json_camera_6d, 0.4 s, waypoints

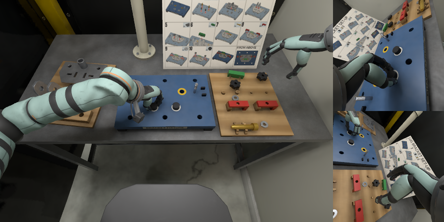R 315 -122 435, 1 50 86, -64 -66 39, 60, tips 13 3 104, 18 76 105, 3 76 105. L -45 -19 538, 0 50 86, -70 62 -36, 20, tips 12 -23 104, 19 -55 105, 6 -55 105. Base. Head 0 50. Camera 509, 0 -50 -87
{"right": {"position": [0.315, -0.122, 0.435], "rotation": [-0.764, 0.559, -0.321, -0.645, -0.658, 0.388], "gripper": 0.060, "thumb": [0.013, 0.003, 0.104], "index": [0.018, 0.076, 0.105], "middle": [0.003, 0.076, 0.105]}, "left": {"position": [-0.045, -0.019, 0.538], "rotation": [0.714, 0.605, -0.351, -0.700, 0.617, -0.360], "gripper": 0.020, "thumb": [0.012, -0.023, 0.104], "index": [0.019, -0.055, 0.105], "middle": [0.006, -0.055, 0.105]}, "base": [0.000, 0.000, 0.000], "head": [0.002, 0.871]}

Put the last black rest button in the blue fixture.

{"right": {"position": [0.315, -0.122, 0.435], "rotation": [-0.764, 0.559, -0.321, -0.645, -0.658, 0.389], "gripper": 0.060, "thumb": [0.013, 0.003, 0.104], "index": [0.017, 0.076, 0.105], "middle": [0.003, 0.076, 0.105]}, "left": {"position": [-0.045, -0.019, 0.538], "rotation": [0.714, 0.605, -0.351, -0.700, 0.617, -0.360], "gripper": 0.031, "thumb": [0.012, -0.016, 0.105], "index": [0.019, -0.062, 0.105], "middle": [0.006, -0.063, 0.105]}, "base": [0.000, 0.000, 0.000], "head": [0.001, 0.871]}
